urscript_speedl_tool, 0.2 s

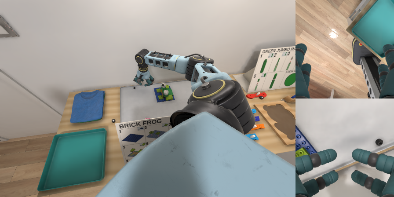R -25 602 543, 1 100 -1, -95 1 32, 19, tips 19 -18 109, 19 17 109, -19 17 109, -19 -17 109. L -527 307 -56, 0 100 0, 67 0 74, 112, tips 19 66 131, 19 -66 131, -19 -66 131, -19 66 131. Base. Head -48 55. Camera 677, 0 82 57, 100 0 0

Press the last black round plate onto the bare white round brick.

speedl(in_tool([0.022, 0.156, 0.085, -0.04, 0.00, -1.21]), a=5) # right
rq_move(212) # right
set_thumb([0.000, 0.000, 0.000]) # right
set_index([0.000, 0.000, 0.000]) # right
set_middle([0.000, 0.000, 0.000]) # right
set_ring([0.000, 0.000, 0.000]) # right
speedl(in_tool([0.000, -0.002, 0.000, 0.00, 0.00, 0.00]), a=5) # left
rq_move(0) # left
set_thumb([0.000, 0.000, 0.000]) # left
set_index([0.000, 0.000, 0.000]) # left
set_middle([0.000, 0.000, 0.000]) # left
set_ring([0.000, 0.000, 0.000]) # left
set_base([0.000, 0.000, 0.00])
set_head([0.00, 0.00])
